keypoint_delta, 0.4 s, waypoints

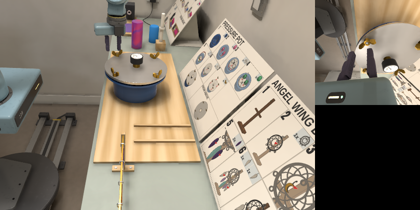R -118 386 848, 0 100 0, 95 0 32, 30. Base. Camera 549, 5 60 79, 100 -8 0

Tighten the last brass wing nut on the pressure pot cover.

R500500501528500468473500527 B500500500
